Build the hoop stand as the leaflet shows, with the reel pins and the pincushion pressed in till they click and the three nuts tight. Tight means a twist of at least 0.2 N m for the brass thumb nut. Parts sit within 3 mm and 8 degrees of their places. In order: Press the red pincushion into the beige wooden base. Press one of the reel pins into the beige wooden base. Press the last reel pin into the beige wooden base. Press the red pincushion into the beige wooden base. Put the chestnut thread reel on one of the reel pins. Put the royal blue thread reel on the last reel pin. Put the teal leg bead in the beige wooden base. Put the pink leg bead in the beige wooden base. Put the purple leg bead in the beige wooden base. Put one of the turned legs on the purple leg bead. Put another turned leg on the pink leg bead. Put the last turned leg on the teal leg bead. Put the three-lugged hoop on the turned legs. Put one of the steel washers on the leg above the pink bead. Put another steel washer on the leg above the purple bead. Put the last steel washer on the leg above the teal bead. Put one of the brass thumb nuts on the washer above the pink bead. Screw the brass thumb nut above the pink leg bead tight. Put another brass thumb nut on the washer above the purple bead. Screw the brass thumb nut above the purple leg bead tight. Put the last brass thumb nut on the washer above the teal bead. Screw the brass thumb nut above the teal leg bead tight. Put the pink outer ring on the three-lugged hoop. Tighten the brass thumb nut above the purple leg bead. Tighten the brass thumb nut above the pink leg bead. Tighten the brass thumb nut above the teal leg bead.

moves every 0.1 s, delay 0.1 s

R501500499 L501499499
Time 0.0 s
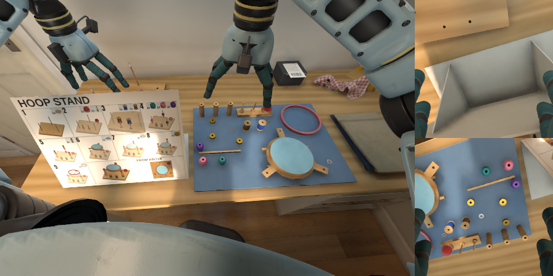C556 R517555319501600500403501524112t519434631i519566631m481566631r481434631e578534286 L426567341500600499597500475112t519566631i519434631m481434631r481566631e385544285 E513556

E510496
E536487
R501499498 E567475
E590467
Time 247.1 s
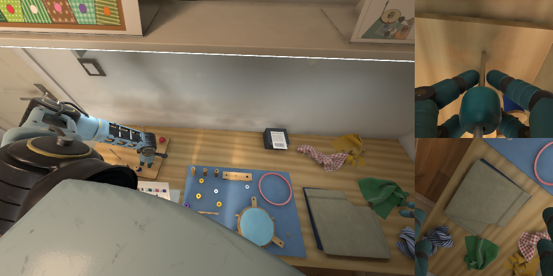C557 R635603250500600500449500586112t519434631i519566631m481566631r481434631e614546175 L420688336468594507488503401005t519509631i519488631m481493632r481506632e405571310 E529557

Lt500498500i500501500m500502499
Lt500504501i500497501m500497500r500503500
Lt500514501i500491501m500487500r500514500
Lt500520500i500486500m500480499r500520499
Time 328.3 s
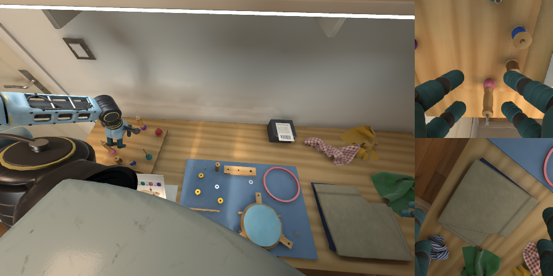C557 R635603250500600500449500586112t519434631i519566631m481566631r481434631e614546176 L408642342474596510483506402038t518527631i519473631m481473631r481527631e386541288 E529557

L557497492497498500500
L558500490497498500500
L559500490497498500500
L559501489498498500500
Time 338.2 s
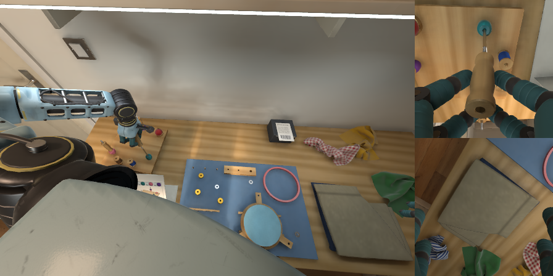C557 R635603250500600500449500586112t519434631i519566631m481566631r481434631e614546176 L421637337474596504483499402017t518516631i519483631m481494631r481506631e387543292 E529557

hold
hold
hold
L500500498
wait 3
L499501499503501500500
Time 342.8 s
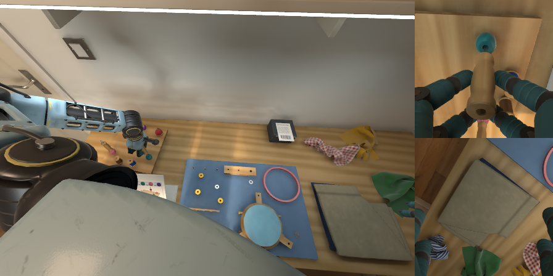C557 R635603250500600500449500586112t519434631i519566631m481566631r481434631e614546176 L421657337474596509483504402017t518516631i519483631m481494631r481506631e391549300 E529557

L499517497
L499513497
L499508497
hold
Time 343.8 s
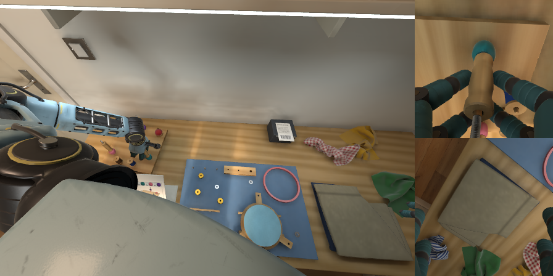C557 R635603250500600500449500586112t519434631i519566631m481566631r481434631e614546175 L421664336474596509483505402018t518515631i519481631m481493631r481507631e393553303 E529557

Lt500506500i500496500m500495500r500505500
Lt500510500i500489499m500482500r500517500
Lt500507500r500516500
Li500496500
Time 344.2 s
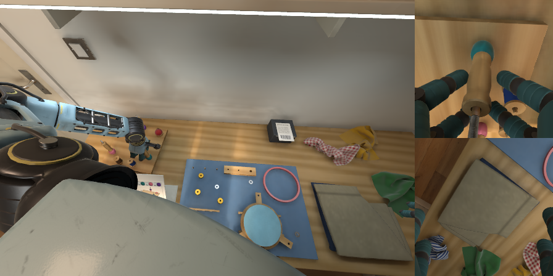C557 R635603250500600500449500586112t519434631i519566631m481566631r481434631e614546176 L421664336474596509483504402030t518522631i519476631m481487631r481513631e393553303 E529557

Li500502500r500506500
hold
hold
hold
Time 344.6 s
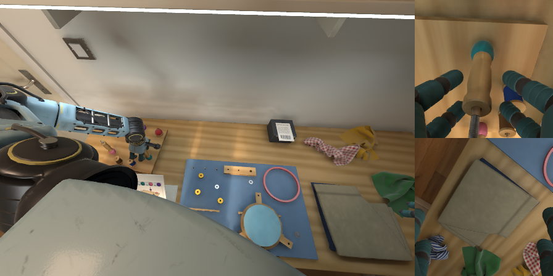C557 R635603250500600500449500586112t519434631i519566631m481566631r481434631e614546176 L421664336474596509482504402036t518526631i519473631m481474631r481525631e393553303 E529557

L499497499i500501500
L500494500
L501488500
L503483500
L504477499
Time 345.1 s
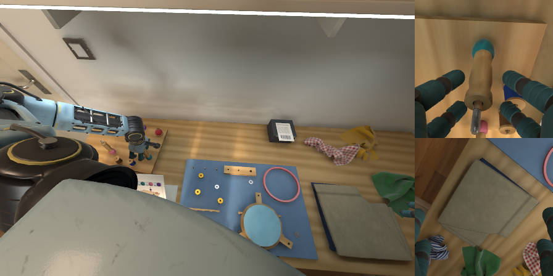C557 R635603250500600500449500586112t519434631i519566631m481566631r481434631e614546176 L421662336474596509482504402036t518526631i519474631m481474631r481526631e393552302 E529557

L505473499
L506470498
L508470497t500501500i500499500m500499500r500502500
L515473496
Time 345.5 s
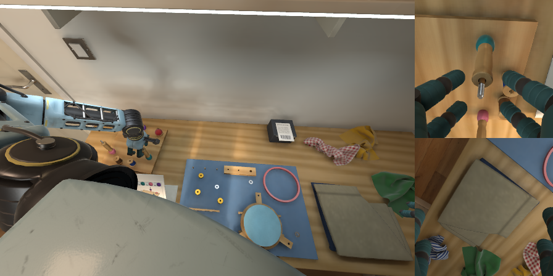C557 R635603250500600500449500586112t519434631i519566631m481566631r481434631e614546176 L423652336474596509482505402036t518526631i519474631m481474631r481526631e390548299 E529557

L522476495t500503500i500498500m500497500r500503500
L531481494r500502500
L537486492t500503500i500497500m500496500r500503500
L543489491
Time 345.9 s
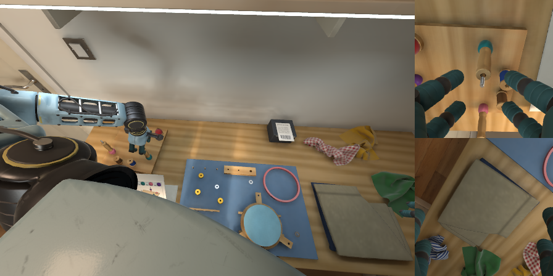C557 R635603250500600500449500586112t519434631i519566631m481566631r481434631e614546176 L430643335474596509482505402040t518528631i519472631m481472631r481528631e390547298 E529557

L547489491t500503500i500496500m500496500r500504500
L548491489500501499500r500503500e522514528
L548493488499503499500t500504500i500496500m500496500r500504500
L548495487499505499500
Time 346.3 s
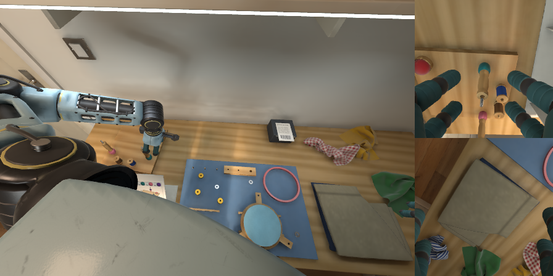C557 R635603250500600500449500586112t519434631i519566631m481566631r481434631e614546176 L447640331474596509482504402046t518531631i519469631m481468631r481531631e395552306 E529557

L547497485498508498500t500504500i500496500m500496500r500504500
L545500482497511497500
L542502480497514496500t500504500i500495500m500496500r500504500e527512521
L540504477496517496500
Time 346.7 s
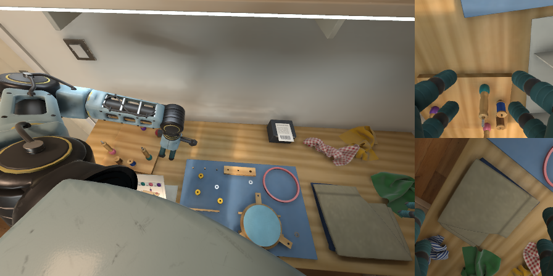C557 R635603250500600500449500586112t519434631i519566631m481566631r481434631e614546176 L464639326477597509473503404054t518535631i519465631m481465631r481535631e405558315 E529557

L538504476496519495500t500504500i500495500m500496500r500505500
L539505475496519495500i500497500
L539506475496519495500t500504500i500496500m500496500r500505500
L539506476495519495500r500503500
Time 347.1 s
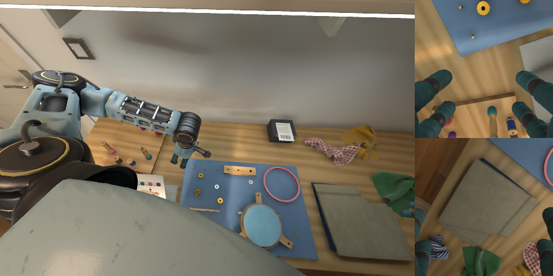C557 R635602250500600500449500586112t519434631i519566631m481566631r481434631e614546175 L478640318484598509453500412063t518539631i519461631m481461631r481539631e415562322 E529557

L539506478495519495500t500504500i500496500m500495500r500504500
L539506478496519495500
L539505478496518495500t500504500i500496500m500495500r500504500e535510508
L539505476496518495500e536509507
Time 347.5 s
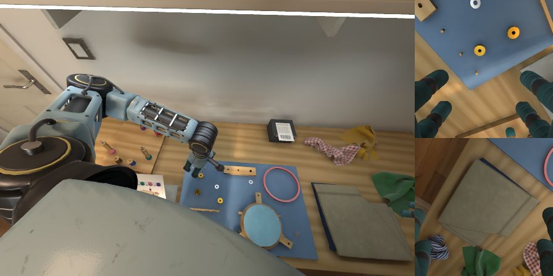C557 R635602250500600500449500586112t519434631i519566631m481566631r481434631e614546175 L493642310491599507433499426070t518544631i519457631m481457631r481543631e427567326 E529557

L538504475496519495500t500504500i500495500m500495500r500505500
L538506474496519496500m500497500
L537507473497518497500t500505500i500494500m500495500r500506500
L537507472498518497500r500504500
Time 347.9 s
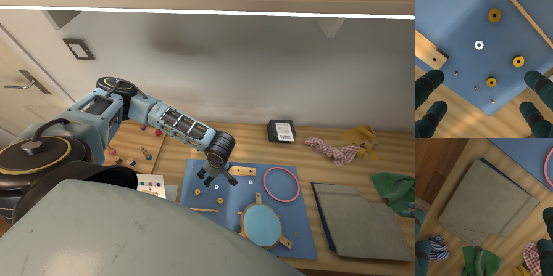C557 R635603250500600500449500586112t519434631i519566631m481566631r481434631e614546175 L507645301496600503418499443079t518548631i519453631m481452631r481548631e441571328 E529557

L537506470498517498500t500505500i500495500m500495500r500505500
L538505466499517498500t500504500i500496500m500495500r500504500
L539505463499517499500t500505500i500494500m500494500r500506500e551509488
L539507462500517499500t500505500m500495500e551508484
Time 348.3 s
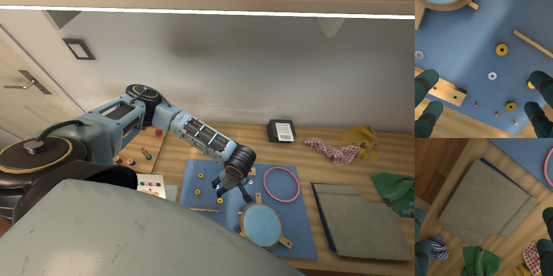C557 R634603250500600500449500586112t519434631i519566631m481566631r481434631e614546175 L521647290499600501407499462090t518553631i519447631m481447631r481553631e457576326 E529557

L538508463500517499500t500505500i500494500m500495500r500506500e549507480
L538508464500517499500t500504500i500495500m500495500r500505500e546507477
L538508465500516499500t500505500i500494500m500494500r500506500e544506474
L537507467500516499500
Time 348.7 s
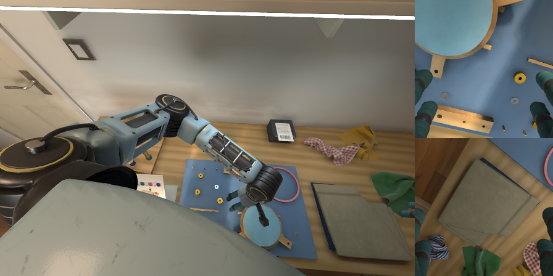C557 R634603250500600500449500586112t519434631i519566631m481566631r481434631e613546176 L536651277499600501401499483103t518560631i519440631m481441631r481560631e475579319 E529557

L535507468500515499500t500504500i500496500m500496500r500504500
L530505472500513498500
L524503477499511498500t500502500i500498500m500498500r500502500
L516502484499508499500
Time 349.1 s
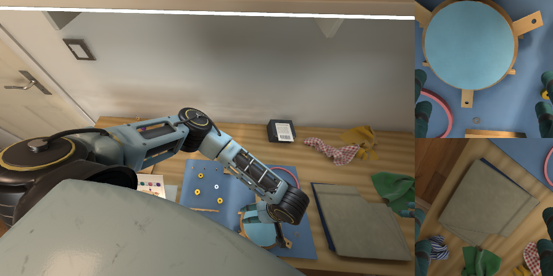C557 R634603250500600500449500586112t519434631i519566631m481566631r481434631e613546176 L549653266499600501400499502112t518565631i519435631m481435631r481565631e489581308 E529557

L509502490500505499500
L504501495
L501500498500501499500
hold
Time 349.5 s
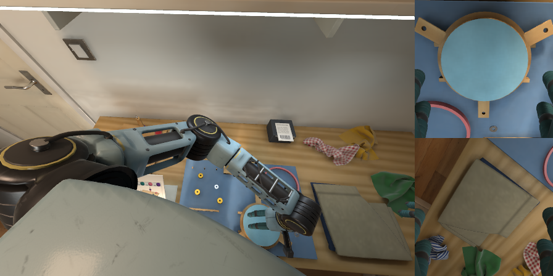C557 R634603250500600500449500586112t519434631i519566631m481566631r481434631e613546176 L554654261500600501400499510112t518566631i519434631m481434631r481566631e493581304 E529557

hold
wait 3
L498499501
hold
hold
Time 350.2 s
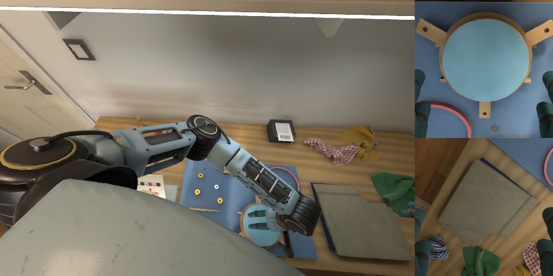C557 R634603250500600500449500586112t519434631i519566631m481566631r481434631e613546176 L554654261500600501401500510112t518566631i519434631m481434631r481566631e493581304 E529557

hold
Lt500501500
Lt500505498i500495498m500495498r500505498
Lt500514493i500485493m500486493r500514493
Lt500522486i500477486m500477486r500523486
Lt500522485i500477484m500477484r500523484
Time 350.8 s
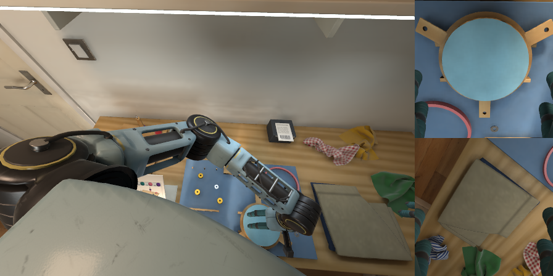C557 R634603250500600500449500586112t519434631i519566631m481566631r481434631e613546176 L554654262500600501401500510112t518572628i519429629m481429629r481571629e493581304 E529557

Lm500484487r500516487
hold
Lt500502498m500496497
Li500498498
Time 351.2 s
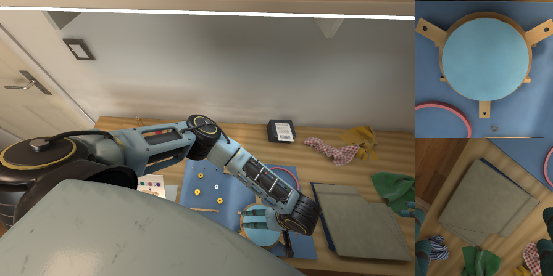C557 R634603250500600500449500586112t519434631i519566631m481566631r481434631e613546176 L554654261500600501401500510112t518593614i519407614m481409615r481591615e493581304 E529557

R498500500 L498500499i500499499
R498504500e500507501 L498505499e502504500
R498512500e500515501 L498513500e502512500
R499521499e500522500 L499521500e502520499
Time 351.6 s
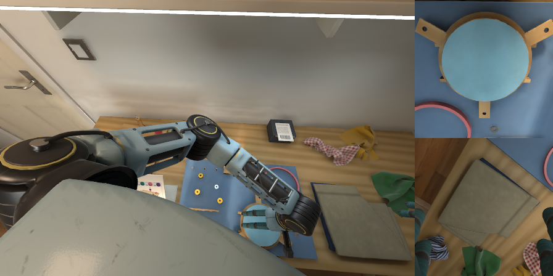C557 R634603250500600500449500586112t519434631i519566631m481566631r481434631e613546176 L554654261500600501401500510112t518593614i519406613m481405613r481591616e493581304 E529557

R499526499e500524500 L499526500e501525498
R499526499e500525500 L499526499e501525498
R498521499e500524501 L499521499e501523500
R498512500e500517501 L499512500e501515500
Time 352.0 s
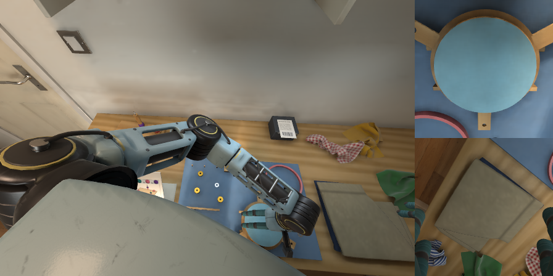C557 R634604250500600500449500586112t519434631i519566631m481566631r481434631e613546176 L554655261500600501401500510112t518593614i519406613m481405613r481591616e493581304 E529557

hold
hold
hold
hold
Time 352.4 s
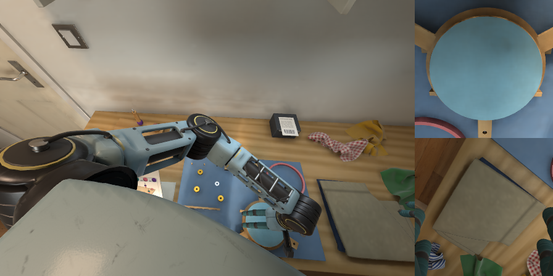C557 R634603250500600500449500586112t519434631i519566631m481566631r481434631e613546176 L554654262500600501401500510112t518593614i519406613m481405613r481591616e493581304 E529557

L498503499m500501500r500503497
L498506498t500500501r500501500
L498511499t500497503i500504504m500504504r500497503
L498514499m500504503r500498501
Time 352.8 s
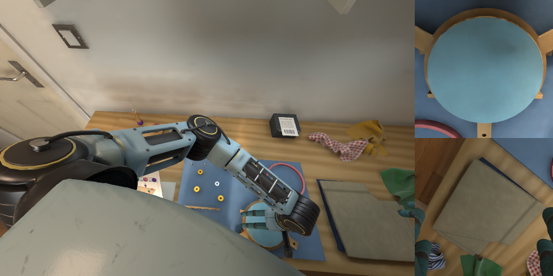C557 R634603250500600500449500586112t519434631i519566631m481566631r481434631e613546176 L553656261500600501401500510112t518594614i519406613m481407614r481592615e493581304 E529557

L498518500t500499500i500502502r500498501
L498520500t500498501i500503501m500502501r500499500
L498519500t500497501i500502501m500502501
L498515500t500497502m500502501r500499501
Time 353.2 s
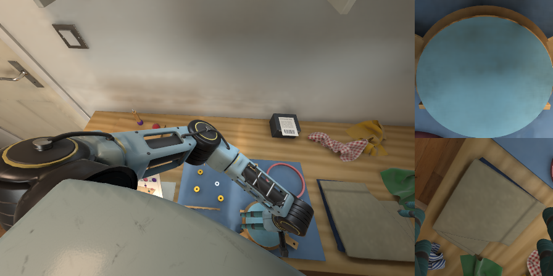C557 R634603250500600500449500586112t519434631i519566631m481566631r481434631e613546176 L553662261500600501401500510112t518590616i519410617m481410617r481589617e493584302 E529557

L498510499m500503502r500497502
L499506499i500502501m500501501r500499501
L499503499
hold
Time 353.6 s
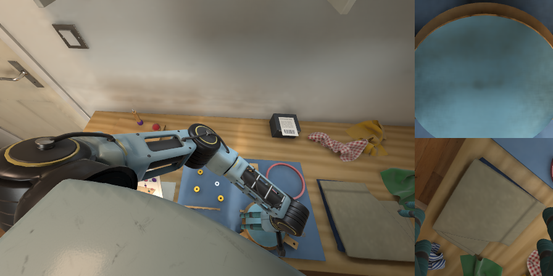C557 R634603250500600500449500586112t519434631i519566631m481566631r481434631e613546176 L553666261500600501401500510112t518588618i519412618m481413618r481587618e493586300 E529557

hold
L499500500
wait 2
L499501500
L499503501
hold
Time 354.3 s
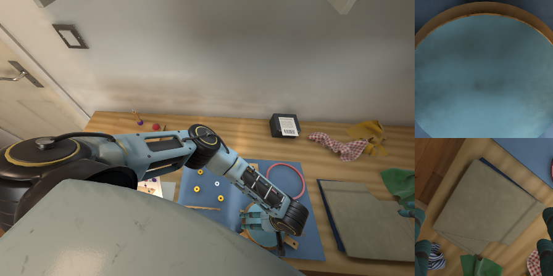C557 R634603250500600500449500586112t519434631i519566631m481566631r481434631e613546176 L553667261500600501401500510112t518588618i519413618m481412618r481588618e493586300 E529557

hold
hold
Lt500495503i500506503m500504502r500496502
hold
Lt500495503i500506503m500504502r500496502
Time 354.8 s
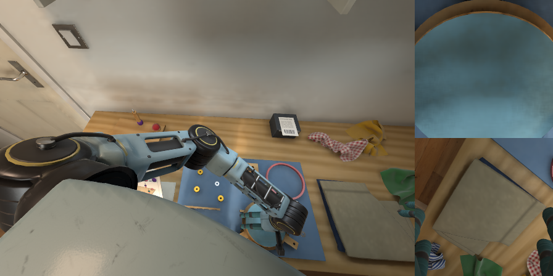C557 R634603250500600500449500586112t519434631i519566631m481566631r481434631e613546176 L553667262500600501401500510112t518585619i519416620m481414619r481586619e493586300 E529557

Lt500495503i500506504m500504503r500496503
Li500506504m500504503r500496503
Lt500501499m500504502r500496502
Li500499500m500502501r500503498
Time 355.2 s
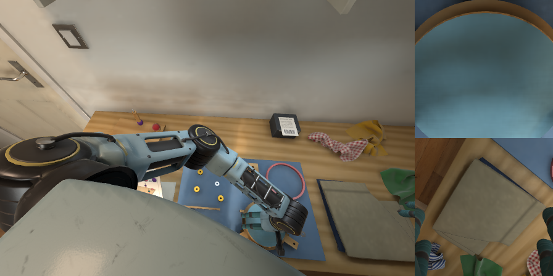C557 R634603250500600500449500586112t519434631i519566631m481566631r481434631e613546176 L553667262500600501401500510112t518582621i519420623m481419622r481582622e493586300 E529557

Lm500505503
Lm500506504
L498500500m500506504
Lt500498502i500506503m500504502r500499501
Lt500495503i500511505m500509504r500494503
Lt500494503i500510505m500510504r500493504
hold
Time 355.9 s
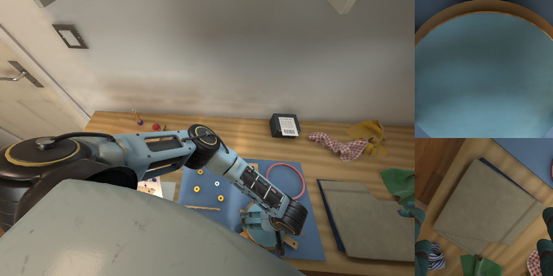C557 R634603250500600500449500586112t519434631i519566631m481566631r481434631e613546176 L553667262501600501401500510112t518582621i519422623m481422624r481583621e493586300 E529557

Lm500508504
L498500500r500496502
L498498500i500507503
L499496500
L499494499
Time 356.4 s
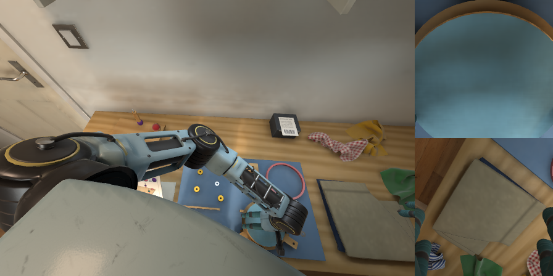C557 R634603250500600500449500586112t519434631i519566631m481566631r481434631e613546176 L553667262500600501401500510112t518581621i519423624m481423624r481581622e492586300 E529557

L499493499
L499492499
L499494500i500503502r500497502
Lt500496503i500504503m500505503r500496503
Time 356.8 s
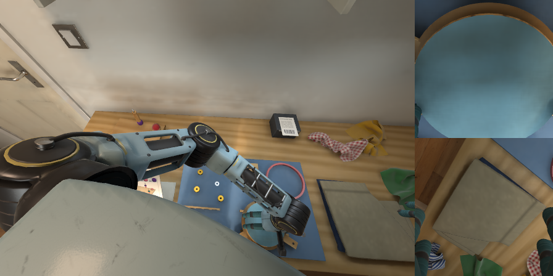C557 R634603250500600500449500586112t519434631i519566631m481566631r481434631e613546176 L553664262500600501401500510112t518579623i519427626m481427627r481579623e493585301 E529557

Li500505503m500505502r500496502
Lt500496502i500506503m500506502r500496502
Lt500495503i500507503m500507503r500495502
hold
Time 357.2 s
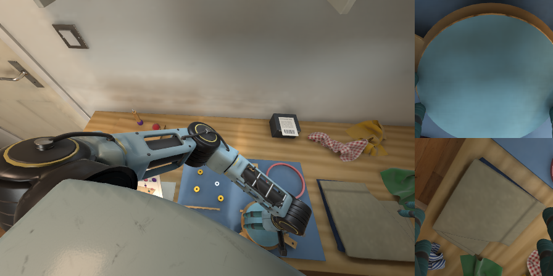C557 R634603250500600500449500586112t519434631i519566631m481566631r481434631e613546176 L554664262500600501401500510112t518576625i519430628m481430628r481577624e493585301 E529557

Lt500501500i500499500m500499500r500499500
Lt500507496i500489494m500489494r500507496
Lt500511493i500483490m500483490r500511494
Lt500510494i500485491m500485491r500511494
hold
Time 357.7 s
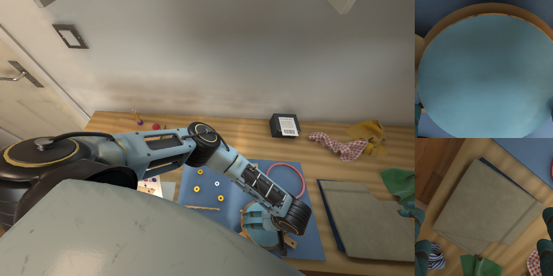C557 R634603250500600500449500586112t519434631i519566631m481566631r481434631e613546176 L553664262500600501401500510112t518581622i519422624m481423624r481580622e493585301 E529557

Lr500503498
hold
Lt500499500
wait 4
L499494500
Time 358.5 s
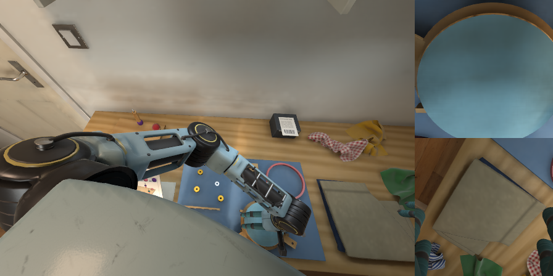C557 R634603250500600500449500586112t519434631i519566631m481566631r481434631e613546176 L553664262500600501401500510112t518585619i519414619m481414619r481587618e493585301 E529557

L500487499t501500500i500501500m500501500r500499500
L500478500t500497502i500504503m500505503r500495503
L500475500t500498501i500503502m500502501r500497502
L499481500t500497502i500504503m500504503r500496503
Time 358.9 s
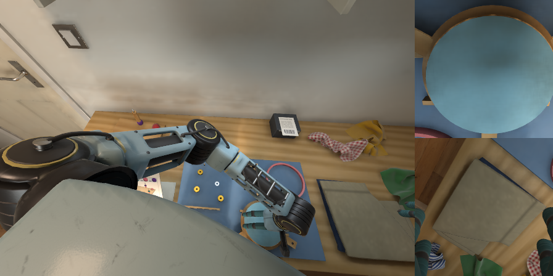C557 R634603250500600500449500586112t519434631i519566631m481566631r481434631e613546176 L554659262500600501401500510112t519584620i519416620m481417620r481584620e493584302 E529557

Lt500500499i500501500m500499500r500499500
Lt500501500r500501500
Lm500499499r500501499
hold
hold
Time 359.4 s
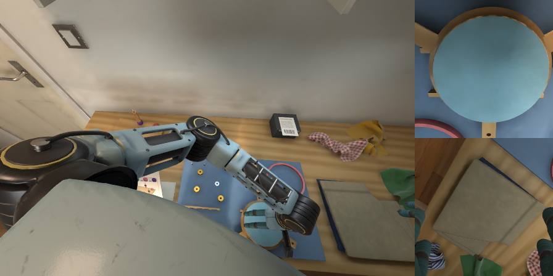C557 R634603250500600500449500586112t519434631i519566631m481566631r481434631e613546176 L554655262500600501401500510112t519584621i519417620m481417621r481583621e493582304 E529557

Lt500497502i500502502m500502502r500498502
L499499500t500492505i500507505m500507505r500493505
Lt500486508i500513508m500513508r500487508
Lt500487508i500514509m500514509r500486509
Lt500490505i500511506m500511506r500489506
hold
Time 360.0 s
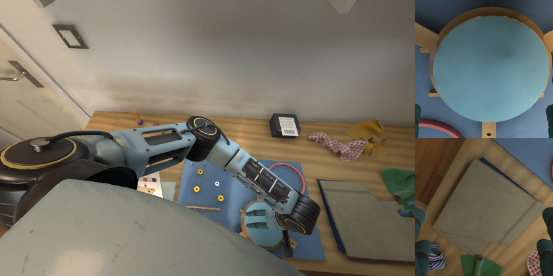C557 R634603250500600500449500586112t519434631i519566631m481566631r481434631e613546176 L554655262500600501401500510112t519571628i519428628m481428628r481572628e493582304 E529557

Lt500498501
hold
hold
L498500500500502500500t500499500e503496501
L498499501500505500500i500502501m500502501r500498501
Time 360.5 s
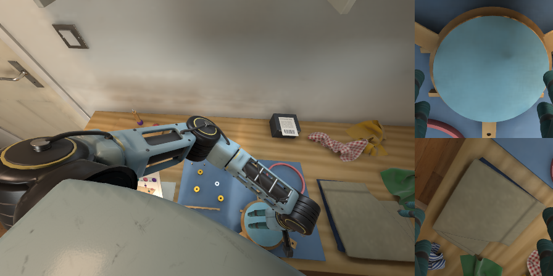C557 R634603250500600500449500586112t519434631i519566631m481566631r481434631e613546176 L554655262500600501401500510112t519566631i519434631m481434631r481566631e493582304 E529557

L499499502500509500500t500495502i500508503m500508503r500492503
L499498503499512501500t500497500i500503500m500503500r500497500
L499499504499516501500t500497501i500505501m500504501r500496501
L498499505499519501500t500498499i500501499m500501499r500499499
